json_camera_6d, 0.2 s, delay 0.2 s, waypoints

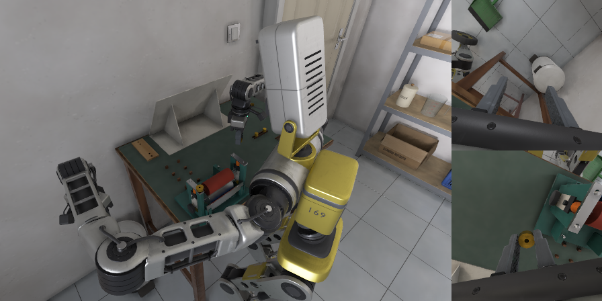R 52 -44 1008, -1 76 65, -25 62 -74, 23. L -375 211 766, -3 76 65, -95 -23 23, 60. Base. Camera 805, 2 -76 -65
{"right": {"position": [0.052, -0.044, 1.008], "rotation": [0.967, 0.173, -0.185, -0.253, 0.625, -0.739], "gripper": 0.023}, "left": {"position": [-0.375, 0.211, 0.766], "rotation": [-0.321, 0.609, -0.725, -0.947, -0.227, 0.228], "gripper": 0.060}, "base": [0.000, 0.000, 0.000]}

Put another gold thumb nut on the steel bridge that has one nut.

{"right": {"position": [-0.021, 0.002, 0.928], "rotation": [0.987, -0.092, 0.128, 0.158, 0.638, -0.753], "gripper": 0.000}, "left": {"position": [-0.375, 0.210, 0.765], "rotation": [-0.334, 0.606, -0.722, -0.942, -0.236, 0.238], "gripper": 0.060}, "base": [0.000, 0.000, 0.000]}
